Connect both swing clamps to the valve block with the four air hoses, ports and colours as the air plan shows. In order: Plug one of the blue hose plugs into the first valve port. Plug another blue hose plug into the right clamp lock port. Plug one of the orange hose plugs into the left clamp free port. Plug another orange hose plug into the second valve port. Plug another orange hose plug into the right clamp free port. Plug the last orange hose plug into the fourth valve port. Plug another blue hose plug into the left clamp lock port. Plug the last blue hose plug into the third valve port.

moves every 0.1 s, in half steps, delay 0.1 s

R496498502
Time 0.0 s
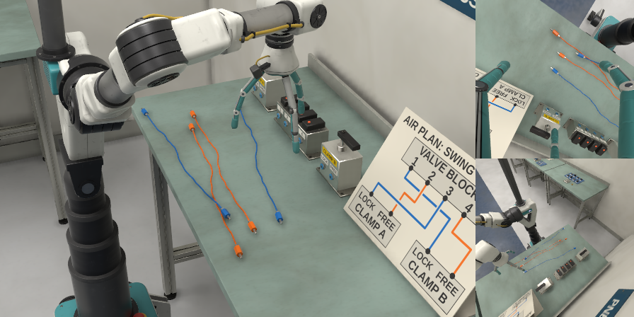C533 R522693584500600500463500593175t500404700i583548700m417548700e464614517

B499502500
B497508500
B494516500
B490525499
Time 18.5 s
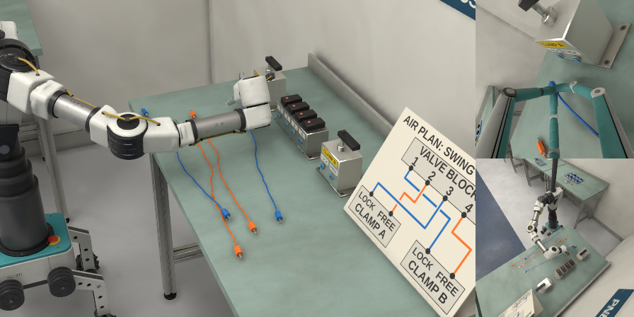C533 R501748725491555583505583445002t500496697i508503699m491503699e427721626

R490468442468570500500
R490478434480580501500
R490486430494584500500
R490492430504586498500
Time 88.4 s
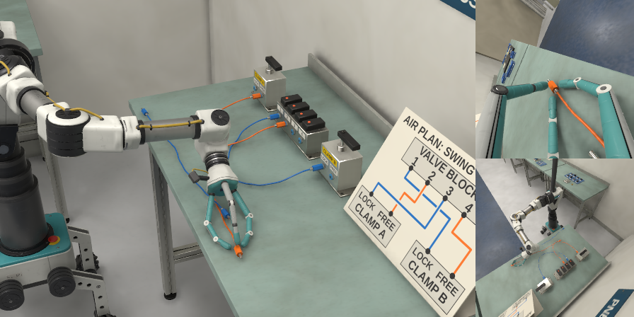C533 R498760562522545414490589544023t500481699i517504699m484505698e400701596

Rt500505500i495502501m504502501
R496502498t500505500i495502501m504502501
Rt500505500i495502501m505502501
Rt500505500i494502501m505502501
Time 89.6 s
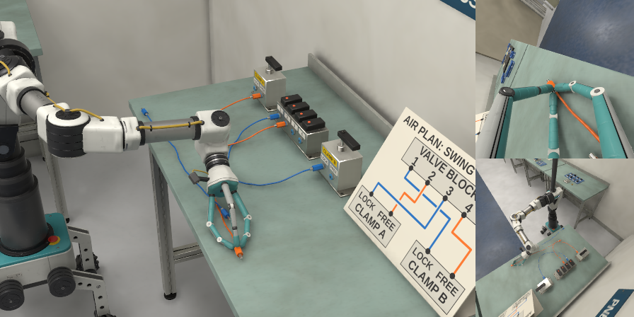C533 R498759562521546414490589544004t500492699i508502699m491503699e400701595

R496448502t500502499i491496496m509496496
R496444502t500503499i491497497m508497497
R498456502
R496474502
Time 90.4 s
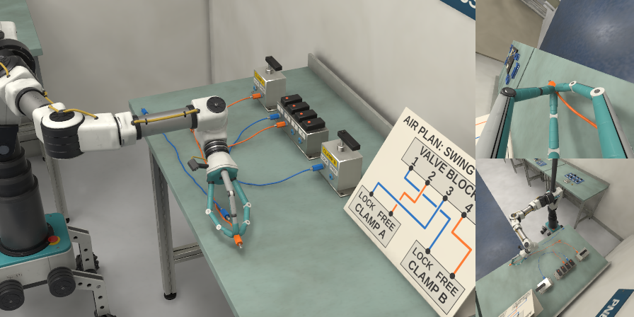C533 R498750562521546414490589545003t500494698i508502699m491503699e398701594

hold
R503484512498490500500
R509472523498478500500
R520466539498458500500
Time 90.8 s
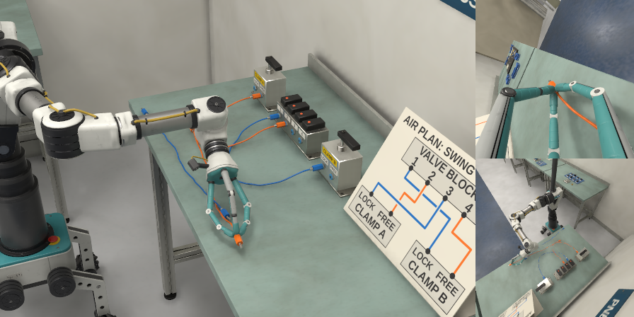C533 R499749562523545414488589544003t500494698i508502699m491503699e397701593

R527468548498444500500
R533476556498432498500
R538482560498428496500
R540488562496426496500e420552469
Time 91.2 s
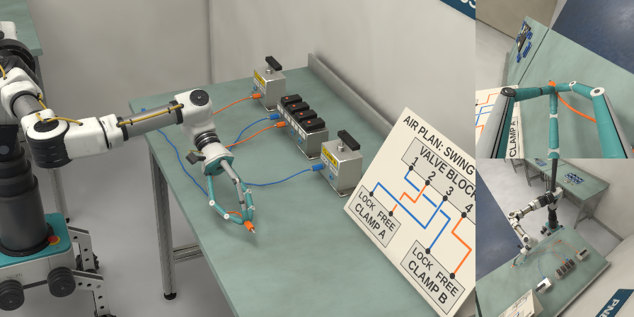C533 R506745571549545425475589537003t500494698i508502699m491503699e386706587

R542492562496424496500
R544496561498424498500
R546498559498424498500
R548498559500424496500
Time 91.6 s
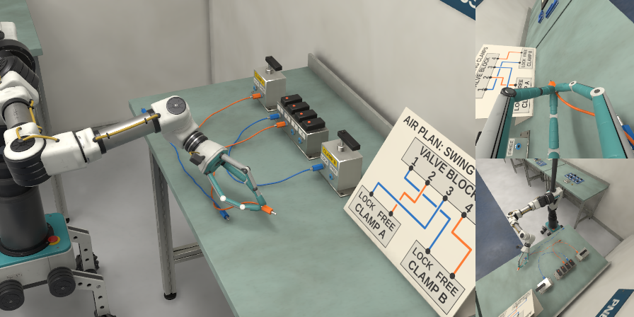C533 R515744583576543452463590523003t500494698i508502699m491503699e375714583

R550502559500424496500
R547502551500432496500
R545502545500442494500
R541500542502448494500e516492505
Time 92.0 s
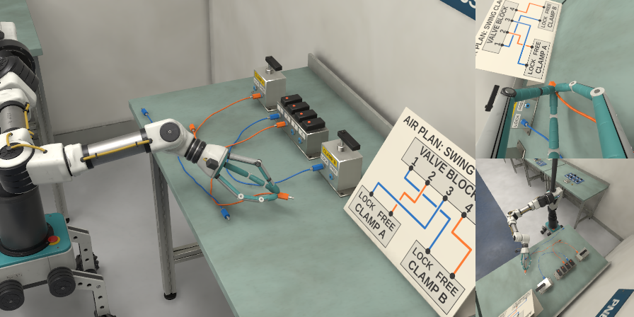C533 R524745595589543486458590505003t500494698i508502699m491503699e372714582

R538502538502454496500e527496508
R536502534502460496500
R536502530502464496500
R534504530500466496500
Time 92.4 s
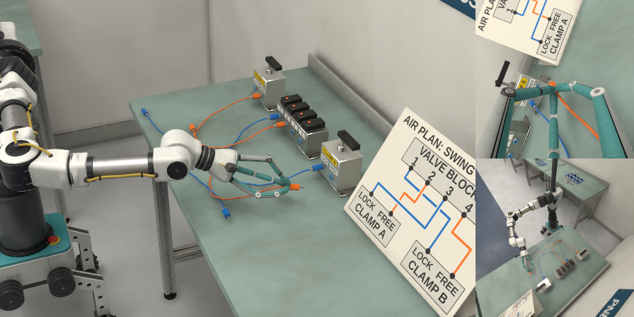C533 R531746603591541510459591496003t500494698i508502699m491503699e377713583

R536504528500470496500
R538506532500472496500
R540506534500476496500
R542508532500480496500
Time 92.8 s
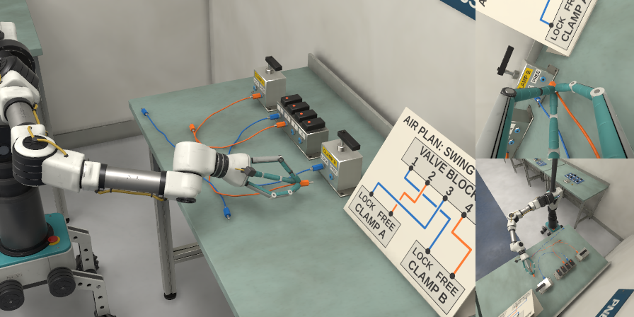C533 R538749609588540526461591489003t500494698i508502699m491503699e385710586

R542508528
R538508524500494498500
hold
R507498510
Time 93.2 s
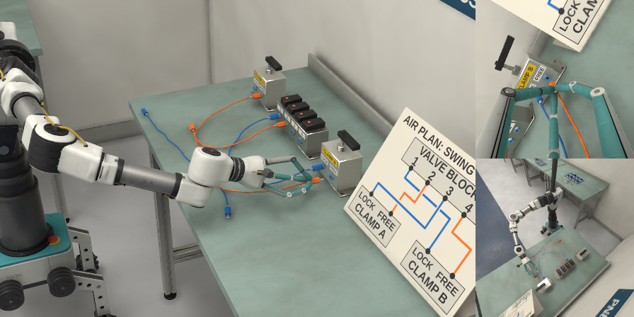C533 R545751613586539533463592486003t500494698i508502699m491503699e393706590

hold
hold
hold
hold
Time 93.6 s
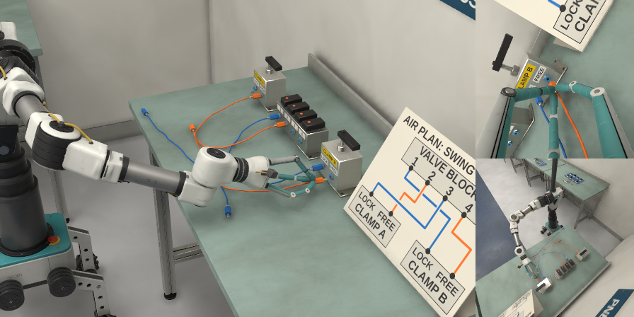C533 R546752614586539533464592486003t500494698i508502699m491503699e393706591

hold
R494490500
R492490500
hold
hold
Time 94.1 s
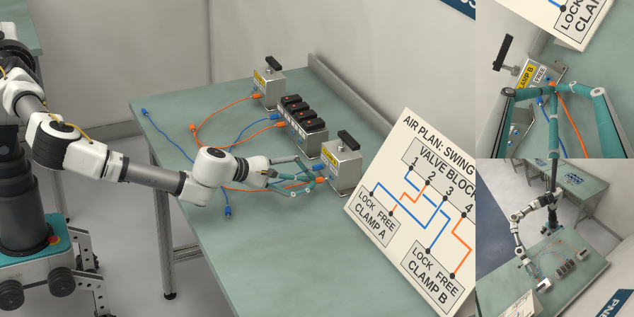C533 R546751614586539533464592486003t500494698i508502699m491503699e393706590

hold
R498490506504502492500
R500492508505502488500
R502498508503504490500
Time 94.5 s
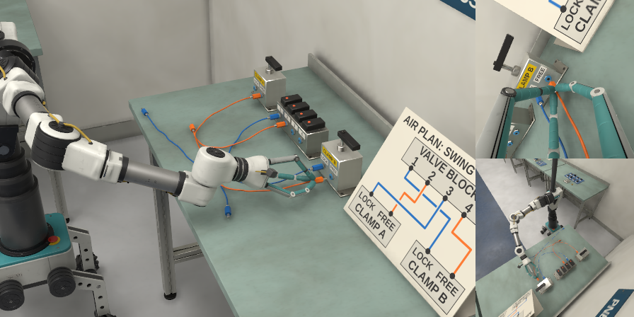C533 R546750614587537533466593487003t500494698i508502699m491503699e392707590

R506498506
R510494505
R512492507e523506515
R512492507
